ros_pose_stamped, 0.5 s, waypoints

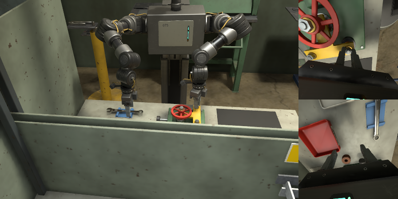R 628 -240 150, 0 0 -100, -100 6 0, 72. L 537 120 115, 0 0 -100, -89 46 0, 18. Camera 1691 -22 1019, -80 -8 -60, -7 100 -4
right_pose: {position: {x: 0.6280, y: -0.2395, z: 0.1496}, orientation: {x: -0.684, y: 0.729, z: -0.001, w: 0.001}}
right_gripper: {position: 0.0721}
left_pose: {position: {x: 0.5375, y: 0.1198, z: 0.1149}, orientation: {x: -0.519, y: 0.855, z: 0.001, w: 0.001}}
left_gripper: {position: 0.0182}

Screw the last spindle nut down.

right_pose: {position: {x: 0.6279, y: -0.2400, z: 0.1492}, orientation: {x: -0.684, y: 0.729, z: -0.001, w: 0.001}}
left_pose: {position: {x: 0.5376, y: 0.1197, z: 0.1147}, orientation: {x: -0.268, y: 0.963, z: 0.000, w: 0.001}}
left_gripper: {position: 0.0312}
